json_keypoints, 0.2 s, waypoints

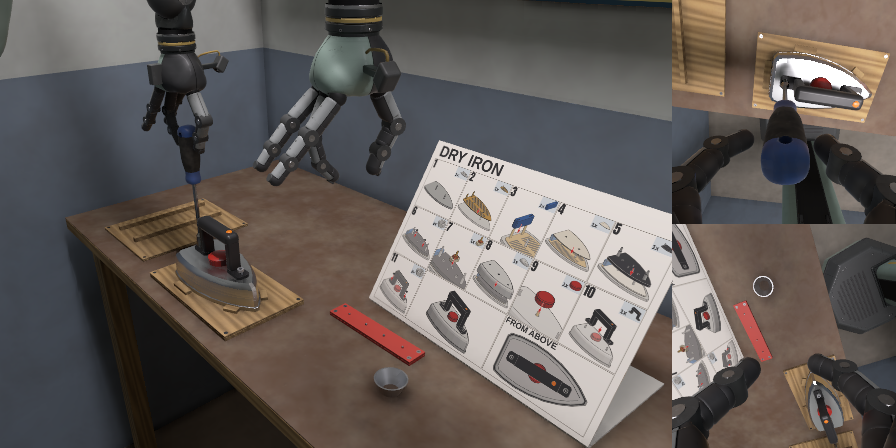R 381 -311 332, 0 0 -100, -90 43 0, 36, tips 0 -28 145, 23 102 130, 0 26 146, -23 102 129. L 450 102 269, 0 0 -100, -8 -100 0, 46, tips 0 33 144, 23 -103 129, 0 -31 146, -23 -100 131. Base. Camera -107 -692 550, 69 58 -43, 64 -77 -1
{"right": {"points": [380.5, -311.2, 452.3, 406.1, -322.9, 332.3, 355.5, -299.1, 332.2], "thumb": [0.0, -27.6, 144.8], "index": [23.0, 101.9, 129.8], "middle": [0.0, 26.1, 146.5], "ring": [-23.0, 102.0, 129.4]}, "left": {"points": [450.2, 101.0, 389.1, 447.2, 68.7, 269.0, 452.8, 134.3, 269.2], "thumb": [0.0, 32.5, 144.5], "index": [23.0, -102.6, 128.8], "middle": [0.0, -31.0, 146.2], "ring": [-23.0, -100.2, 131.3]}, "base": [0.0, 0.0, 0.000]}

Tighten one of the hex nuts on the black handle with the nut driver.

{"right": {"points": [380.5, -311.0, 452.3, 406.4, -323.0, 332.4, 355.3, -299.0, 332.3], "thumb": [0.0, -28.1, 145.2], "index": [23.0, 102.5, 129.4], "middle": [0.0, 26.2, 146.4], "ring": [-23.0, 102.8, 128.6]}, "left": {"points": [451.1, 100.8, 388.4, 463.3, 70.7, 268.3, 437.8, 131.9, 268.6], "index": [23.0, -102.7, 128.7], "ring": [-23.0, -103.5, 128.2]}}
